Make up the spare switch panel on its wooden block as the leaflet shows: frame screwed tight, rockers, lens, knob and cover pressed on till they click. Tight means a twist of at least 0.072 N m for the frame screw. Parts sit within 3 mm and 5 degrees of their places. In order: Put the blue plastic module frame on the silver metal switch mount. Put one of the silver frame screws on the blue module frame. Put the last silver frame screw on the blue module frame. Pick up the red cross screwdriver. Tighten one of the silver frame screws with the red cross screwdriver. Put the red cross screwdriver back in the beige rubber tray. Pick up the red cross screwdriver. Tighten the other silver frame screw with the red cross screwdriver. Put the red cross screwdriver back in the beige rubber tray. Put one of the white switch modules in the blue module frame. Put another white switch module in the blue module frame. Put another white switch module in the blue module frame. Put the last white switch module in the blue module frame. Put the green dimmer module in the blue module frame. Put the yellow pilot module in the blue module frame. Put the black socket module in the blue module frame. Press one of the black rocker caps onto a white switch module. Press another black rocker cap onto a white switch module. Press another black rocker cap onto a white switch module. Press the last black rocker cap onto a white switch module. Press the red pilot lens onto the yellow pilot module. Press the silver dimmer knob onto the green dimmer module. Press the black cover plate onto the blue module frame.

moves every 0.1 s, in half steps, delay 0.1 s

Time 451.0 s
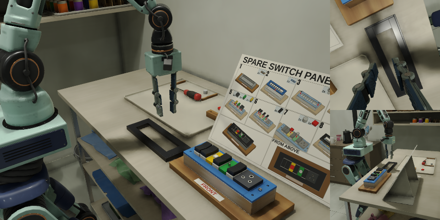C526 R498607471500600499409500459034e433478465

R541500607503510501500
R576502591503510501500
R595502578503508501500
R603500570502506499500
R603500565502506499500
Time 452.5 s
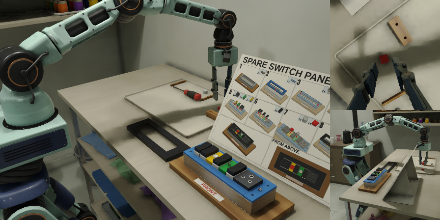C526 R552622521500600500403500474034e473529492

hold
R500498500500500500500
hold
hold
R500518500500504500500
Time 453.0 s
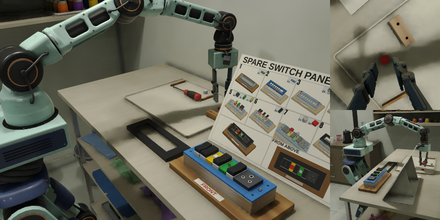C526 R553623521500600500403500474034e473530492

R500534500
R503540501500502500500
R502534499
R500526500
R500516500
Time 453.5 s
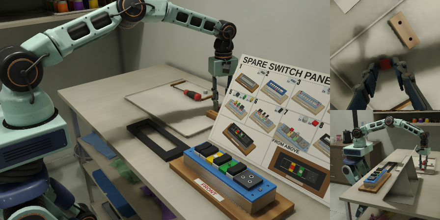C526 R553631521500600500403500476034e474534492

R500508500
hold
hold
R500500500500500500478
hold
hold
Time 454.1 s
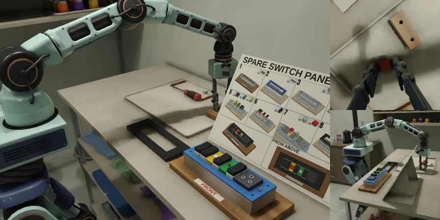C526 R553632521500600500403500476033e474535493

hold
hold
hold
hold
hold
R500474500
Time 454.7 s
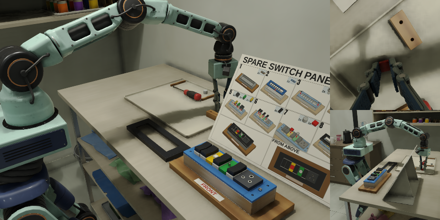C526 R553633521500600500403500476020e474535493

R497446499
R492424494
R483416487
R461418471500498500500e456414500
R436430453498496501500
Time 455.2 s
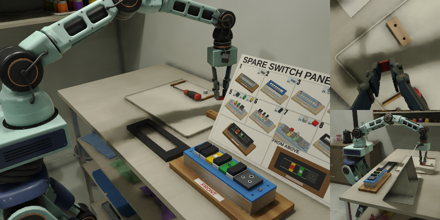C526 R551618520500600500403500476020e471525492

R418454441498492501500
R410476431499490503500
R407492427499490503500
R407498427499490503500
R409500422499490503500
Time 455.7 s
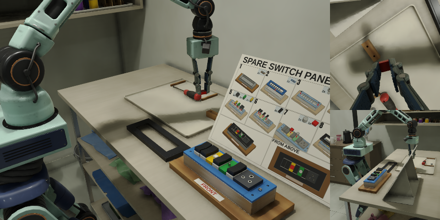C526 R530607504501600501405501470020e452498486

R418500415498492501500
R432500407498490501500
R445500396499488503500
R470500388499490503500
R489502384498490501500
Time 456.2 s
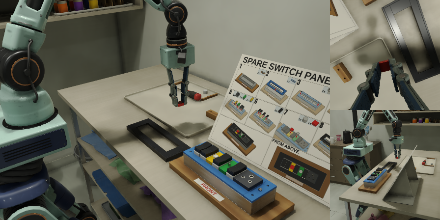C526 R509607479501600501408501460020e439483473

R510500383498490501500
R530500385498490501500
R544500389498490501500
R551500393498492501500
R554500396498492501500
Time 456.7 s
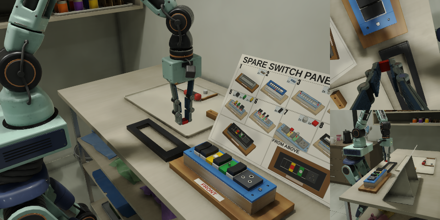C526 R513607448500600501412500452020e445482461

R558502395499490498500
R554504402499490498500
R545504414499492498500
R533512439
R521518462
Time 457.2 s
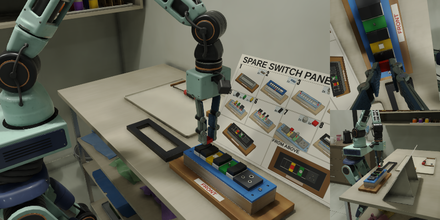C526 R527607422499600500417499445020e460490451

R511514482
R504504494
hold
hold
R500502500
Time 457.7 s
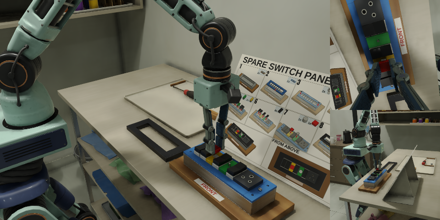C526 R530610416500600500417500444020e463493449

R500506500
R501510497
R501510497
R502510499
R500510500
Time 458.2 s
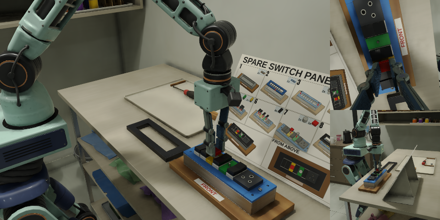C526 R530612416500600500417500445020e464493449

R500510500
R500510500
R501510502
R501510502
R500510500
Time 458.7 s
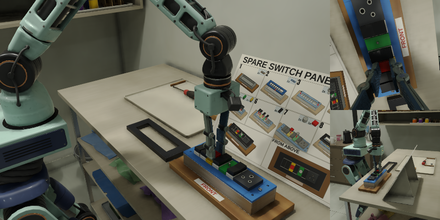C526 R530615416500600500417500445020e465495448

R500512500
R500514500
R502502499
R500502500
hold
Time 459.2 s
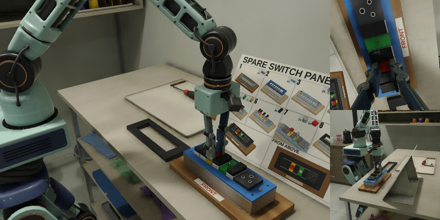C526 R530615416500600500417500444020e466495448

hold
hold
hold
R500502500500500500515
R500502500500500500509
hold
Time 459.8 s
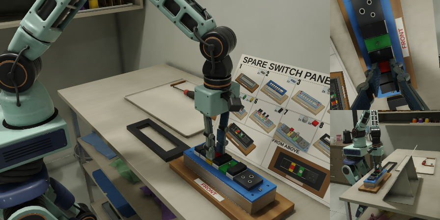C526 R530615416500600500417500444026e466495448

hold
R500496500
R500480500
R497462503
R488462529500496500500
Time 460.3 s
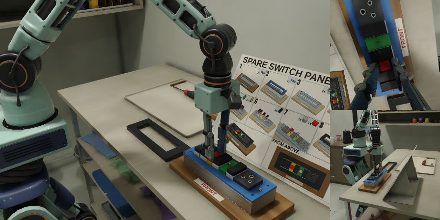C526 R530612416500600500417500444029e465494448

R478474562500490500504
R469486592500480500500
R464492609500472500500
R461498614500470500500
R460500616500472500500
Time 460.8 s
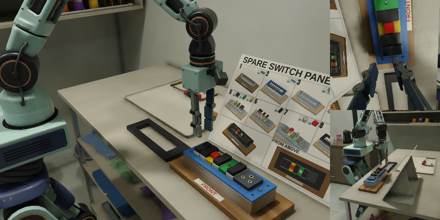C526 R523607437501600500427501431033e455487455

R460500616501474502500
R460500616501474502500
R462502616501474502500
R462500616500474500500
R467500618500472500500
